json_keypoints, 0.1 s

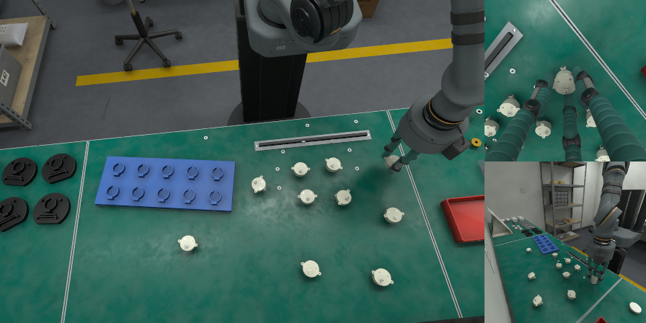R 491 206 860, 0 0 -100, 1 100 0, 33. Base. Camera 754 -163 1528, -42 0 -91, 10 99 -4
{"arm": {"points": [490.3, 206.0, 979.7, 490.5, 179.3, 859.7, 491.0, 232.3, 859.6]}, "base": [0.0, 0.0, 0.000]}

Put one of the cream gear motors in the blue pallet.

{"arm": {"points": [489.9, 178.4, 1005.7, 489.7, 154.7, 885.7, 490.1, 201.3, 885.6]}}
